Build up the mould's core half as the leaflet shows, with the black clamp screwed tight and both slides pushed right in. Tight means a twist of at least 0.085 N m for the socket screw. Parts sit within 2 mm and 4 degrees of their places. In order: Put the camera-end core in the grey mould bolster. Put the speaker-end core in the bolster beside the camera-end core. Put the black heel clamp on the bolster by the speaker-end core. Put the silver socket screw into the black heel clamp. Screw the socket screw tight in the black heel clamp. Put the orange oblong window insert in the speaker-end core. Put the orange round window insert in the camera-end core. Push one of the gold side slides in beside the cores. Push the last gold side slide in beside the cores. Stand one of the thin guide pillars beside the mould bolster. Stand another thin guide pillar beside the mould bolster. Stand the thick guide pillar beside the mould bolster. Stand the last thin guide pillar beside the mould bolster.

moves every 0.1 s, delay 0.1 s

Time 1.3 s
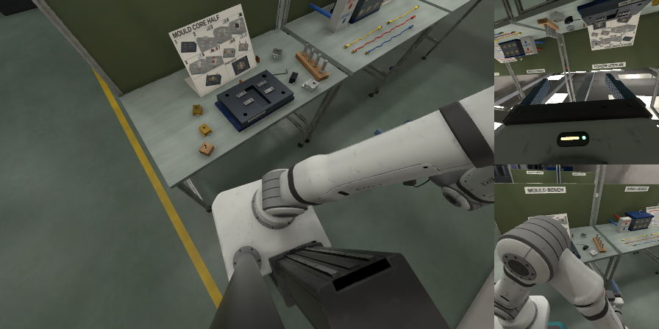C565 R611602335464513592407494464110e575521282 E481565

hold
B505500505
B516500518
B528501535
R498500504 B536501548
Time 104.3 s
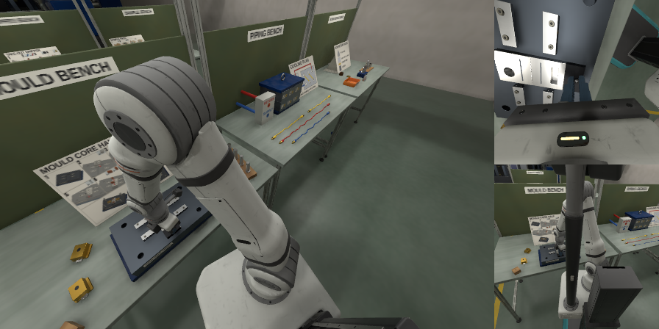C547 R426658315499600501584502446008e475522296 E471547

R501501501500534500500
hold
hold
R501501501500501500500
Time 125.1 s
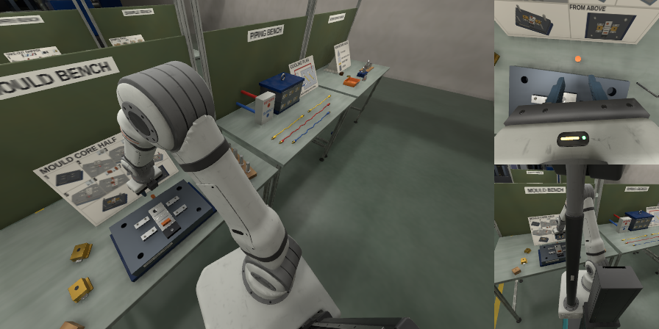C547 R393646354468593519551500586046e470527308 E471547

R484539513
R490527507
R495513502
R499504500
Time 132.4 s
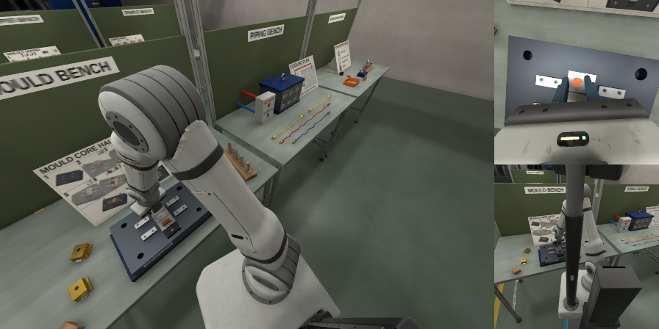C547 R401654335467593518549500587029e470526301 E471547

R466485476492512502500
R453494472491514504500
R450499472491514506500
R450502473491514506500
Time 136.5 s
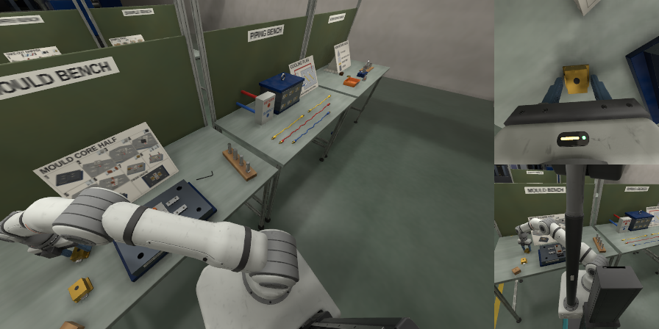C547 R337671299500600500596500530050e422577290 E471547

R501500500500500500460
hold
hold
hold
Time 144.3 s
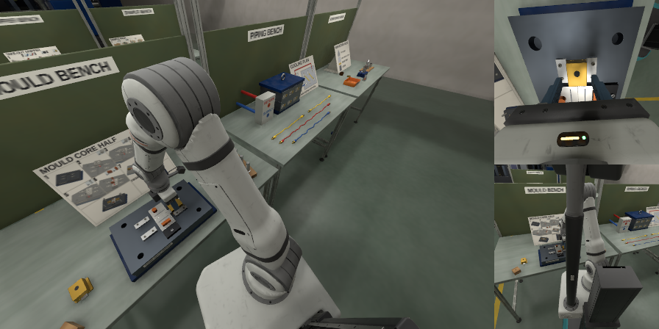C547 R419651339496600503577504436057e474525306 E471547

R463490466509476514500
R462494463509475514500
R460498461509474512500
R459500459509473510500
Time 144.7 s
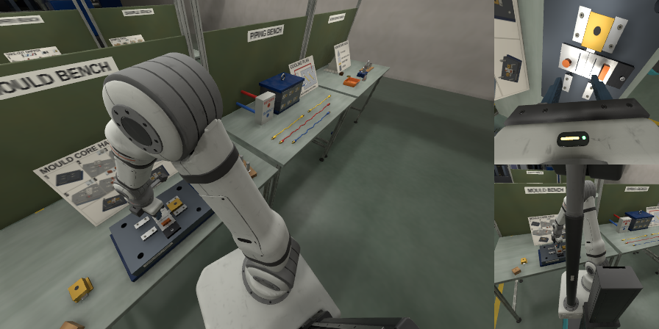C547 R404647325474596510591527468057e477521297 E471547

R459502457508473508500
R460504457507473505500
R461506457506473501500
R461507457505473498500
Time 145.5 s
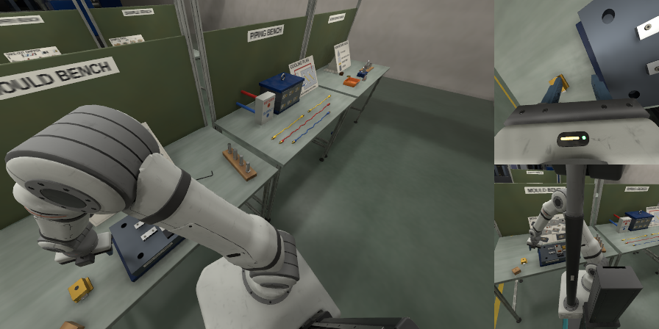C547 R371652288469595502585526546057e458530284 E471547

R470517462503476483500
R473520465502478483500
R480522474501483486500
R488521484501488490500
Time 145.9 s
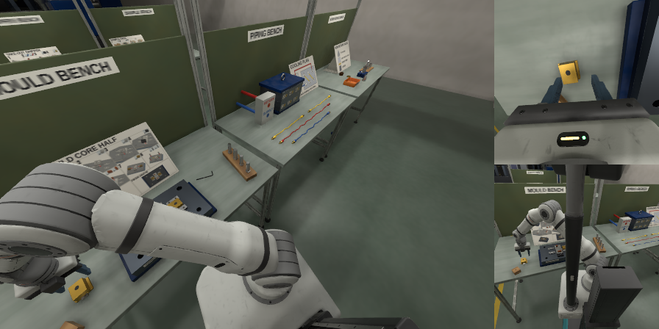C547 R359660273493600500568505574057e441545277 E471547

R495512493
R498504497
R500500500499500500500
hold
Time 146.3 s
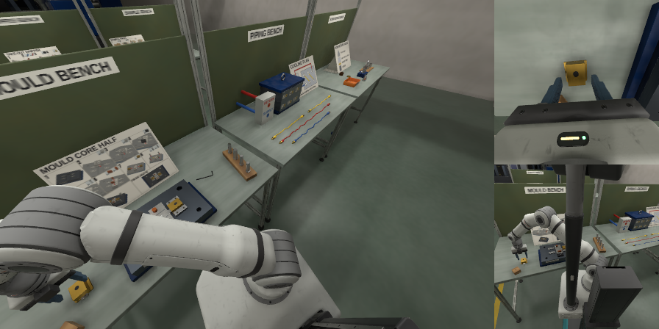C547 R357664270499600501562500578057e434554274 E471547

hold
hold
hold
R499507500
R499514500
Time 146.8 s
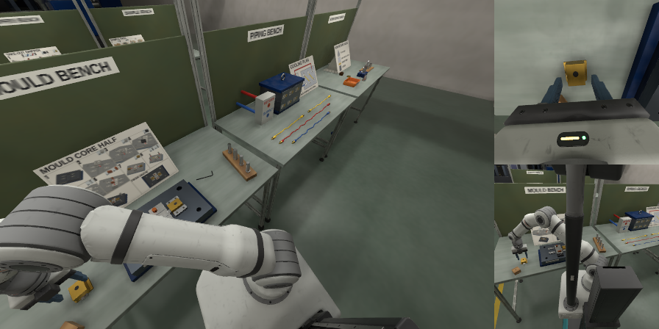C547 R357664270500600500562500578057e434554275 E471547

R499517500
R499515500
hold
R500503500
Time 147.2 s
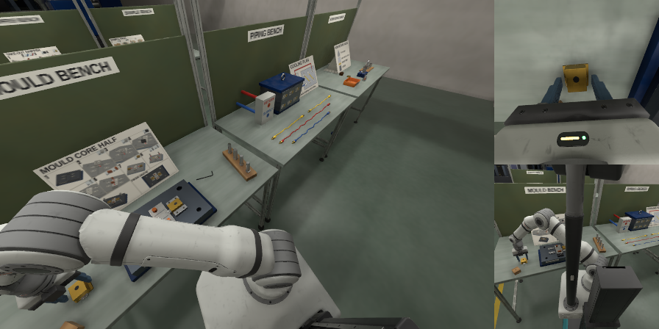C547 R357670270500600500562500578057e432558274 E471547

hold
hold
R500500500500500501460
R500499500500500501460
R500499500500500500460
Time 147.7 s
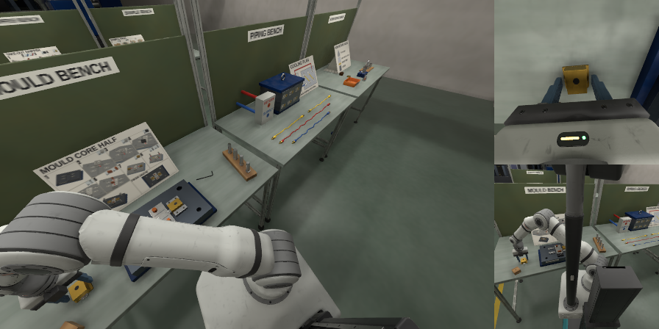C547 R357671270499600500562501578051e432558274 E471547

R500500500500500499460
R500501500500500500460
hold
hold
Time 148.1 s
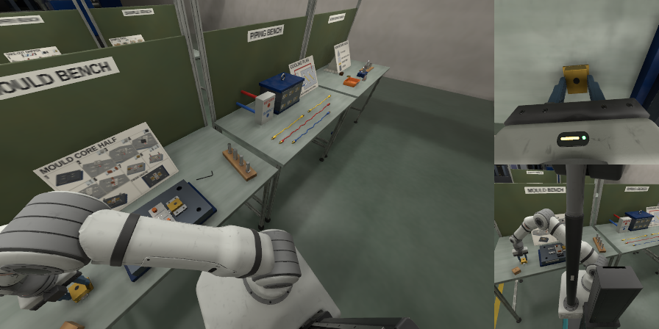C547 R357671270499600500562501578040e432558274 E471547

hold
R502491502500498500500
R505481505500494500500
R511473512500485500500
R517472518500477500500
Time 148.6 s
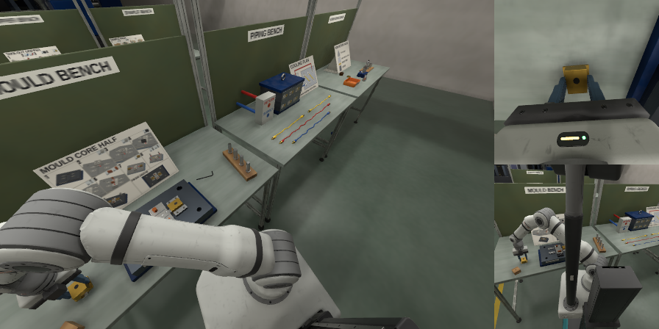C547 R358668271499600500559500581040e434555275 E471547

R519476522500473500500
R520481523501472500500
R520484523501472500500
R520486523500472500500
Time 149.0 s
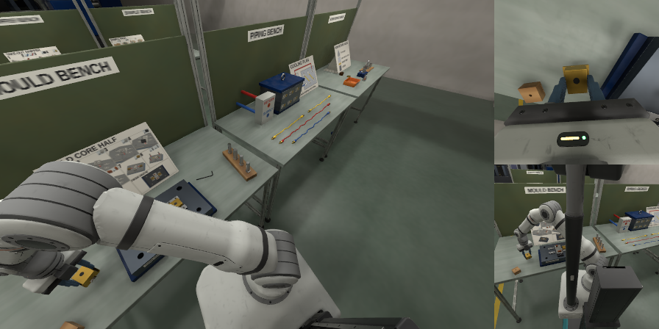C547 R365659280499600500526500597040e441546279 E471547

R521487522500472500500
R521489522500472500500
R520490522500472500500
R520491523500472500500
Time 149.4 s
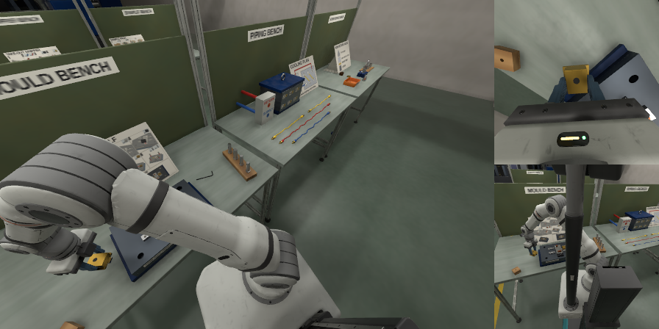C547 R374654289499600500484500599040e448539284 E471547

R521492523501472500500
R521493522501472500500
R520496522501472500500
R519500521500474500500
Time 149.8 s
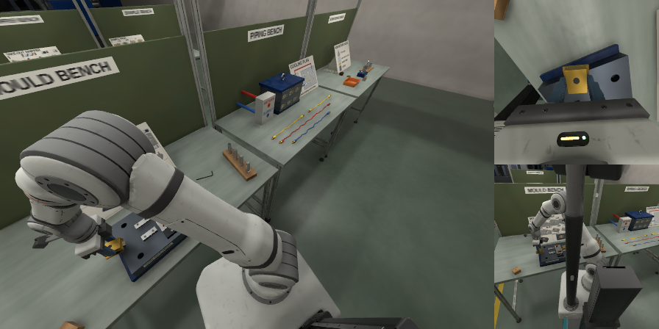C547 R382651299499600500446499584040e454534289 E471547

R515505517500479500500
R511509511500485499500
R505506505
R502501502500498500500
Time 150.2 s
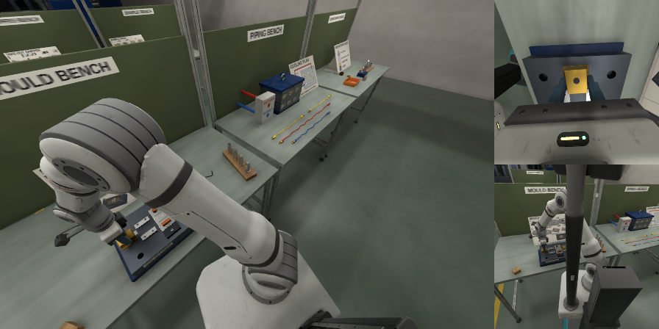C547 R389653306499600500423499563040e456532292 E471547

hold
hold
hold
hold
hold
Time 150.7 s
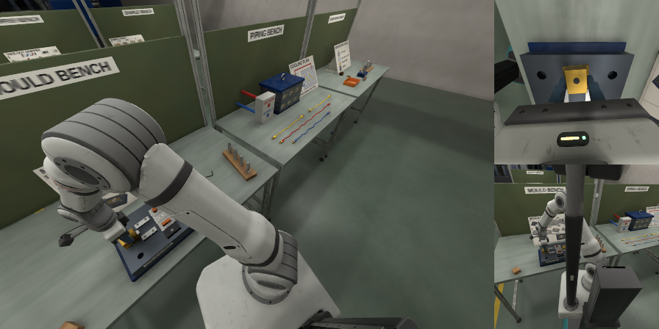C547 R389654307499600500421499562040e456533292 E471547

R500501499
R499504499
R499505499
R500504501
R502501502
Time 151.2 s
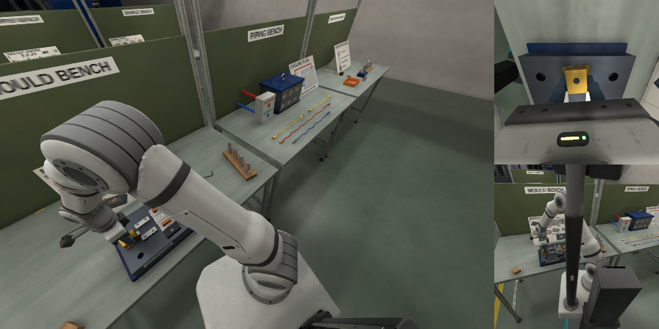C547 R389656306499600500421500562040e455533292 E471547

R503501503
R503501502
R502501502
R503501501
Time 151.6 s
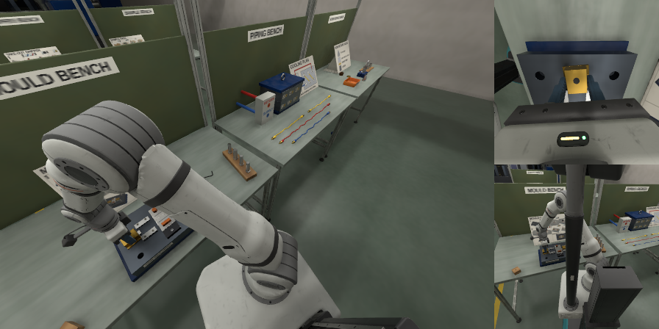C547 R389656307500600500421500562040e455533293 E471547

R503501500
R503501500
R503501501
R503501501500500500500
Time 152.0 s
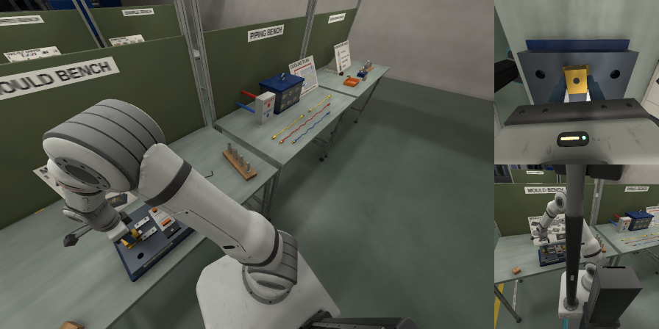C547 R390656308500600500421499562040e456533293 E471547

hold
hold
R502500501500502500500
R503500503500503500500
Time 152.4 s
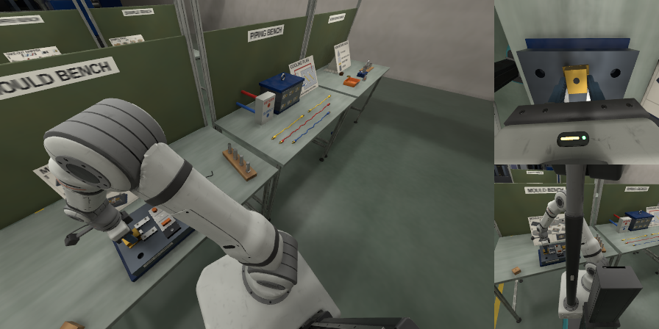C547 R391656308499600500422499562040e456533293 E471547

R503500504500504500500
R503500504500504500500
R503500505500504500500
R505500507500503500500
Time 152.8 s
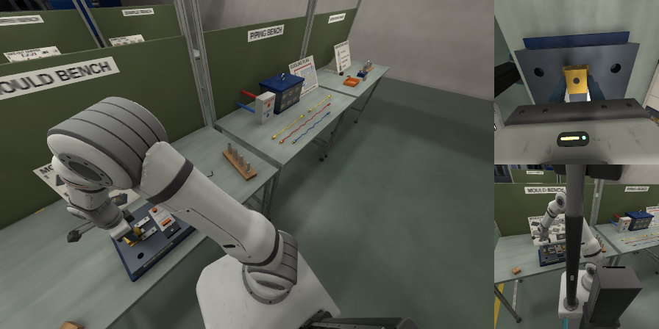C547 R392656310500600500425500566040e456533294 E471547

R509499511500502500500
R513499514
R515499515
R514499514
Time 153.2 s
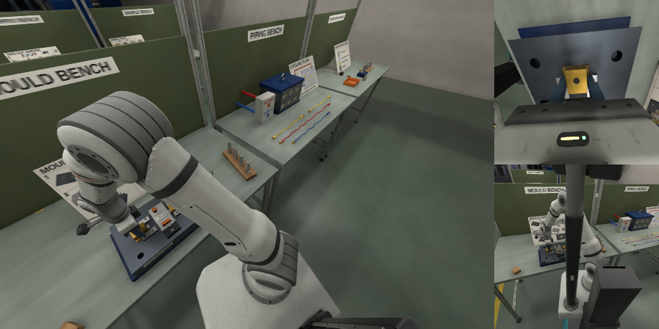C547 R396656314500600500427500568040e458532296 E471547

R510499510
R506499506
hold
R501499501
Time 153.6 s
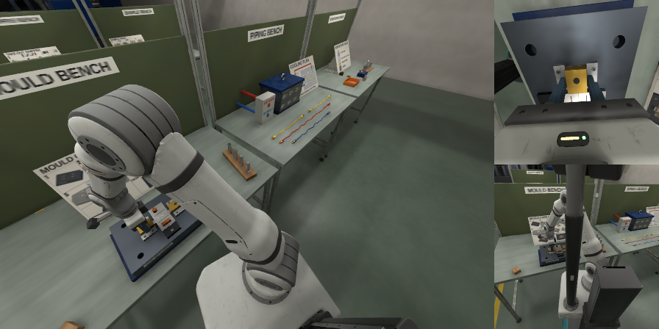C547 R400656318500600500427500568040e461530298 E471547

R500499500
hold
hold
R500500500500500500512
hold
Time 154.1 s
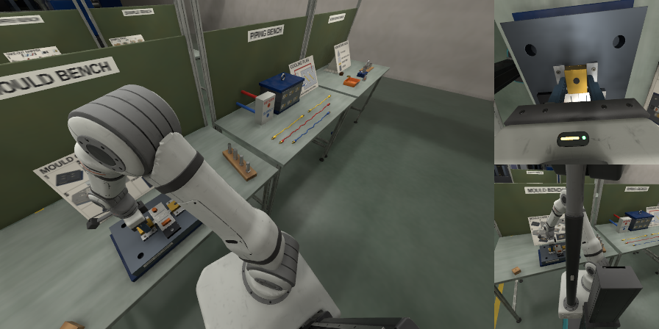C547 R399656318500600500427500568040e461531298 E471547

hold
hold
hold
hold
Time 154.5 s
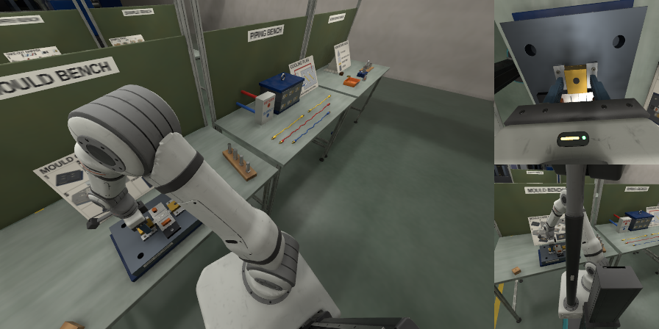C547 R399656318500600500427500568052e460531298 E471547

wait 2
R502489501501501501500
R506478504502503503500
R517473513503510507500
R529475523505516511500
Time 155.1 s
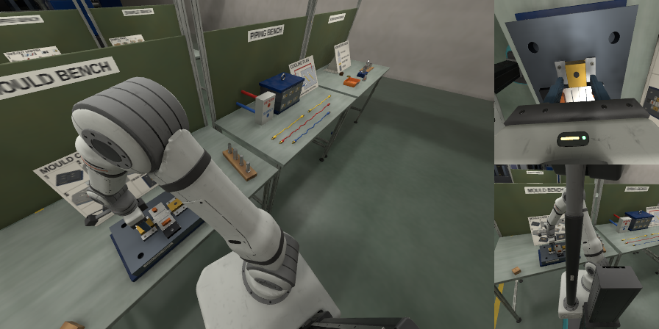C547 R401650319497600502429496571052e464528297 E471547

R537479529506520513500
R541483530505522513500
R542487531503523512500
R542489532503522510500
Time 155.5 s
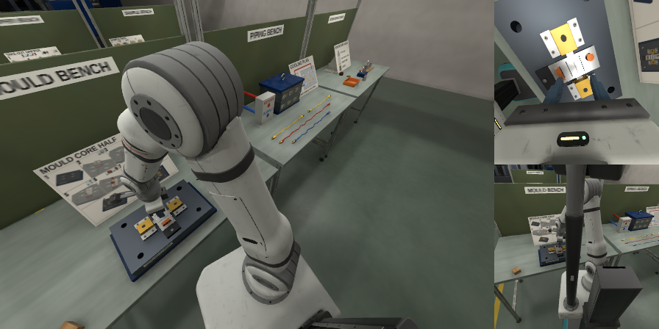C547 R417642332480597512456480587052e483519296 E471547

R543491532502522508500
R544492531501522507500
R544494532500523505500
R545495532499523504500
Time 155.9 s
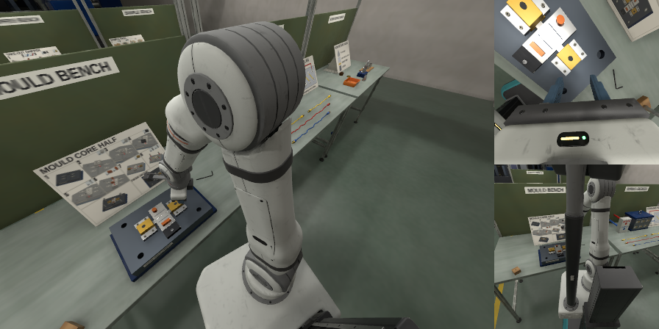C547 R435638345473594522489475596052e498515294 E471547

R545496532499523502500
R546496532499522501500
R546497533498522501500
R546498533498523501500
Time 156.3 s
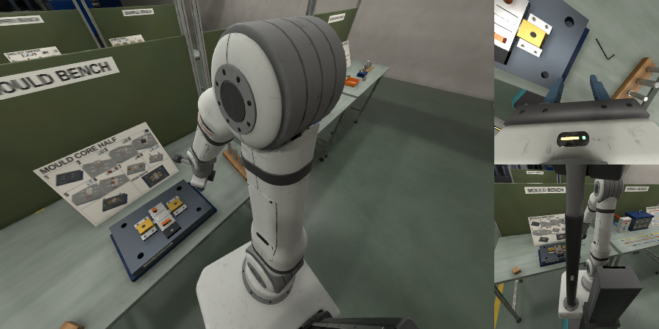C547 R454637358477593528522477595052e505513293 E471547

R546499533498523501500
R546500533499523501500
R545501534499523502500
R545502534498522504500
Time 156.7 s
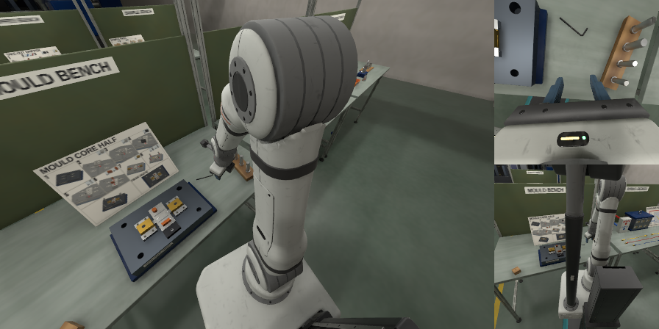C547 R473636372485594531553481583052e508514296 E471547

R544504534498522506500
R543506534499522507500
R541509535499521509500
R537512535499519510500
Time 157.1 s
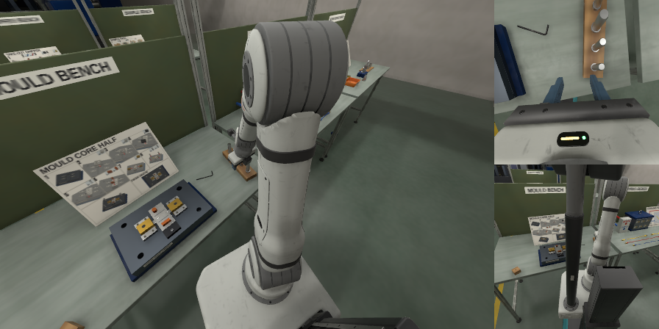C547 R491638386486593534578490562052e511515303 E471547

R527515529500514508500
R515516520500509505500
R506511510
hold
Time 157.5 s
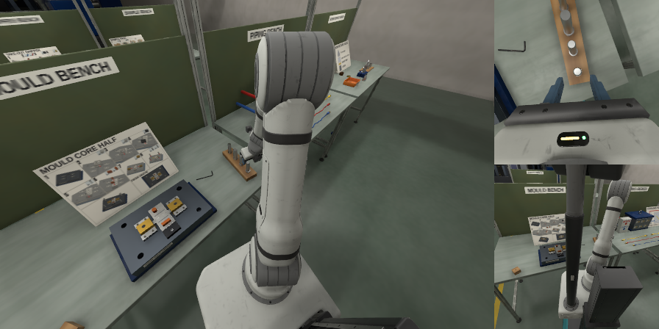C547 R501644397482592535588499547052e514519316 E471547

hold
hold
hold
hold
hold
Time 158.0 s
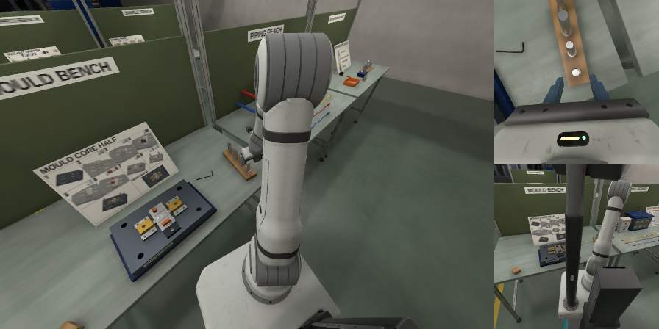C547 R501645397482592536588499547052e514519318 E471547

hold
R498509503500500501485
R496518505
R495521507
R496518507
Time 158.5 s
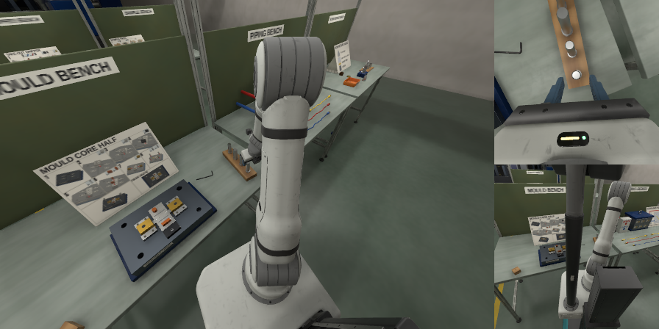C547 R500649399481592536588500547044e514521321 E471547

R497516506
R497515505
R498510504
hold
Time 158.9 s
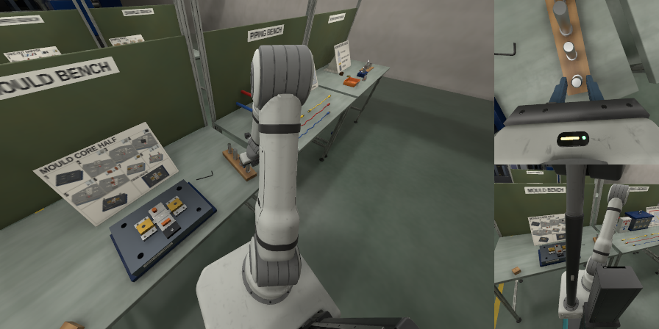C547 R499656401481592535588500547037e513525329 E471547

hold
hold
R500500500500500500463
hold
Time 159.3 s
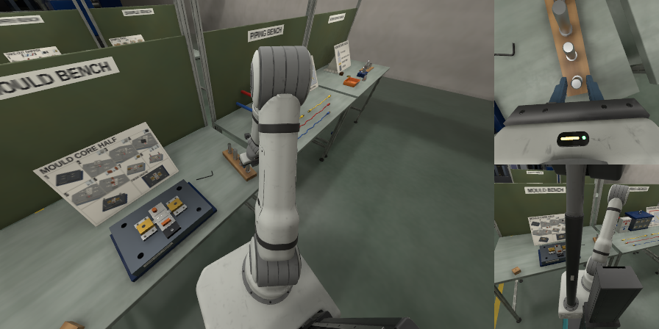C547 R499657401481592536588500547037e512525330 E471547

hold
hold
hold
hold
